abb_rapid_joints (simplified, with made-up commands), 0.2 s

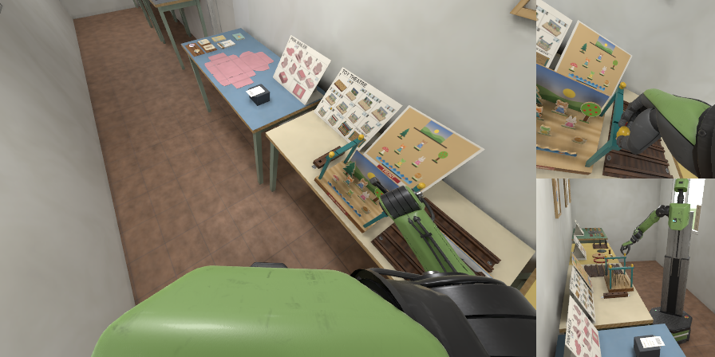R joints -16 46 124 -98 87, 362 -430 1056, 6 -11 -99, 34 -93 12, 15, tips 15 31 124, 24 59 125, 6 62 124, -10 44 56. Torso joints 907. Base. Camera 117 2 1646, 51 2 -86, 3 -100 0
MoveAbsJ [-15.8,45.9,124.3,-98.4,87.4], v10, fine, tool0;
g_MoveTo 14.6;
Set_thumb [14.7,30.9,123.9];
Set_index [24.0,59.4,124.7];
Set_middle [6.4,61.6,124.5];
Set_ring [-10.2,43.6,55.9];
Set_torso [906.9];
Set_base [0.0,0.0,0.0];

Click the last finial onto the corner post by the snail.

MoveAbsJ [-15.8,46.0,124.3,-98.3,87.4], v10, fine, tool0;
g_MoveTo 0.0;
Set_thumb [15.5,47.8,118.0];
Set_index [22.8,54.7,122.4];
Set_middle [5.5,50.0,118.9];
Set_ring [-10.2,43.7,55.9];
